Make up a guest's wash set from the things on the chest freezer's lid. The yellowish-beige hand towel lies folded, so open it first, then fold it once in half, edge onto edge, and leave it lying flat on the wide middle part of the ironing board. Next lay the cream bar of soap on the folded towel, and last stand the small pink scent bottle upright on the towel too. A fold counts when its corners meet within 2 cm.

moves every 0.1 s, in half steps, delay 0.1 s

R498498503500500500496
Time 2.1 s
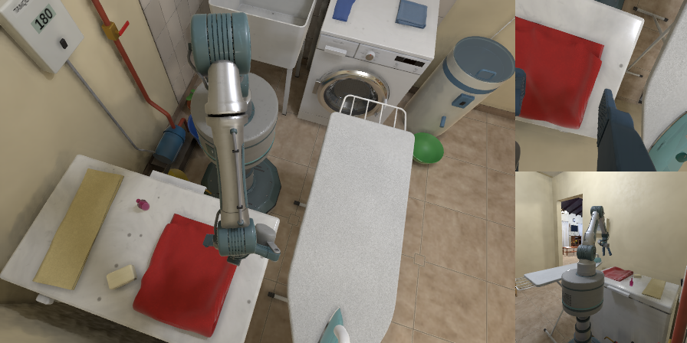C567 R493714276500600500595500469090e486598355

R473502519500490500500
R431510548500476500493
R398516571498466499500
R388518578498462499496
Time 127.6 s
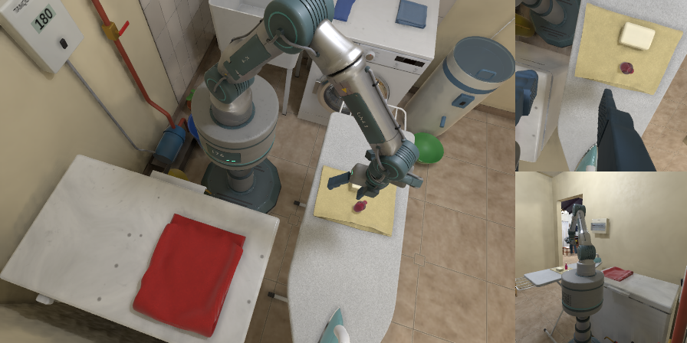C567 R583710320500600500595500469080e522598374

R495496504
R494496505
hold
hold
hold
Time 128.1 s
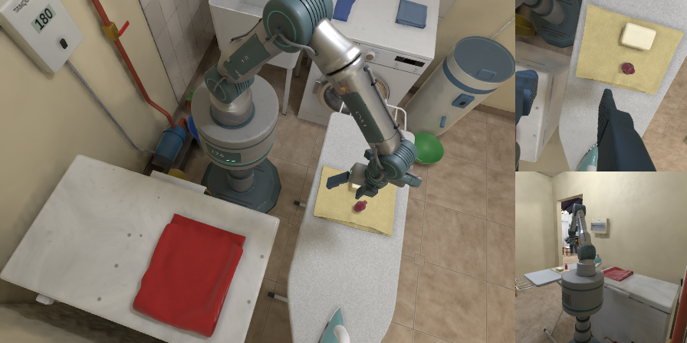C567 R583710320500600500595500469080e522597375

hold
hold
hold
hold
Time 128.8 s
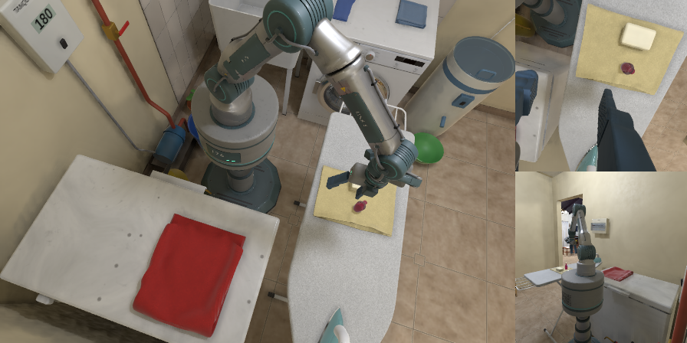C567 R583710320500600500595500469080e522598375

done
